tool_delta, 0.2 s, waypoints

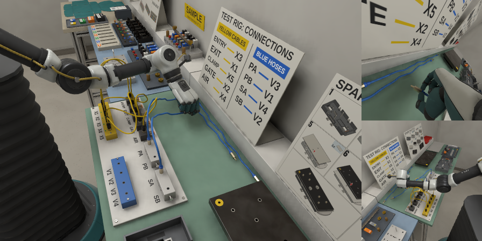R 24 586 743, -4 100 -4, 74 0 -68, 0, tips 18 36 106, 19 56 108, 7 45 63, -10 42 56, -22 42 51. Base. Camera 1480, 0 64 77, 100 0 0

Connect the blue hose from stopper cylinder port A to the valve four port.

R501505450511501496501t503520487i505480485m500500500r500500500l500500500 B500500500
